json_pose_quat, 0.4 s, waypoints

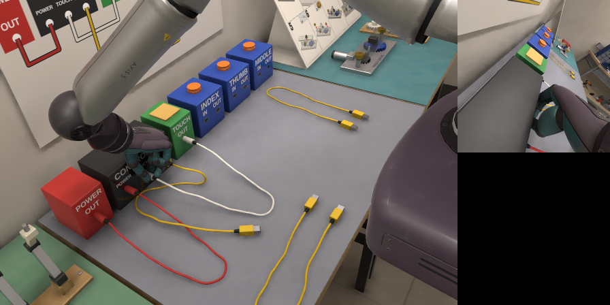R 594 130 849, -1 2 -100, 4 -100 -2, 5, tips 15 35 124, 24 56 125, 6 55 125, -10 43 56, -22 42 51. Base. Camera 43 451 1394, 55 -54 -64, -75 -66 -8
{"arm": {"position": [0.594, 0.130, 0.849], "rotation": [0.011, -1.000, -0.020, 0.005], "gripper": 0.005, "thumb": [0.015, 0.035, 0.124], "index": [0.024, 0.056, 0.125], "middle": [0.006, 0.055, 0.125], "ring": [-0.010, 0.043, 0.056], "little": [-0.022, 0.042, 0.051]}, "base": [0.000, 0.000, 0.000]}

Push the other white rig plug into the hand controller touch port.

{"arm": {"position": [0.591, 0.130, 0.850], "rotation": [0.011, -1.000, -0.021, 0.007], "gripper": 0.008, "thumb": [0.015, 0.033, 0.124], "index": [0.024, 0.058, 0.125], "middle": [0.007, 0.057, 0.125], "ring": [-0.010, 0.044, 0.056], "little": [-0.021, 0.041, 0.052]}}
